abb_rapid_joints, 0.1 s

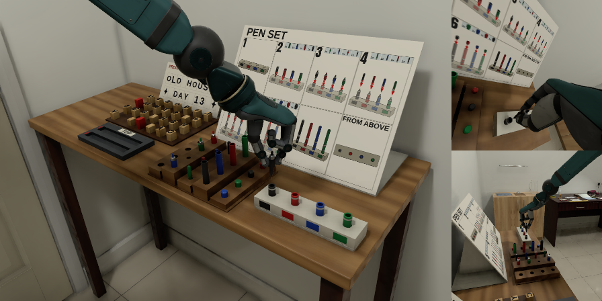R joints 20 38 97 9 0, 658 -201 906, 0 0 -100, 94 -34 0, 1, tips 16 35 124, 17 58 126, 6 45 62. Torso joints 605. Camera 322 -692 1257, 39 78 -48, 88 -48 -7
MoveAbsJ [20.0,37.6,96.5,9.0,-0.2], vmax, fine, tool0;
g_MoveTo 1.2;
Set_thumb [16.1,35.1,124.3];
Set_index [17.4,57.6,125.8];
Set_middle [6.3,45.0,62.4];
Set_torso [605.0];

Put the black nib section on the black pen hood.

MoveAbsJ [20.0,37.9,96.7,8.4,-0.2], vmax, fine, tool0;
g_MoveTo 0.0;
Set_thumb [20.1,50.1,119.3];
Set_index [18.8,43.4,120.4];
Set_middle [6.3,45.0,63.1];
